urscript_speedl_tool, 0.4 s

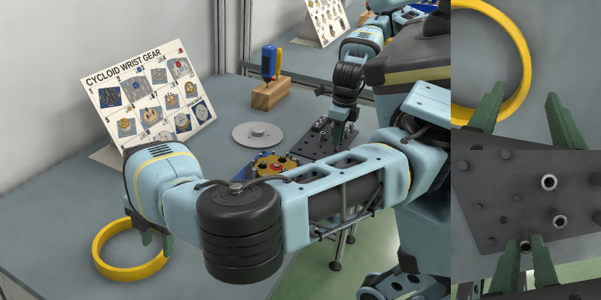R 336 637 1043, 0 100 0, 54 0 84, 15. L -144 622 599, 0 100 0, 84 0 -55, 47. Base. Camera 688, 0 54 84, 100 0 0

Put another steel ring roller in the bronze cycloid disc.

speedl(in_tool([0.004, -0.047, -0.120, 0.00, 0.00, 0.00]), a=5) # right
rq_move(255) # right
speedl(in_tool([0.000, 0.000, 0.000, 0.00, 0.00, 0.00]), a=5) # left
rq_move(146) # left
set_base([0.000, 0.000, 0.000])
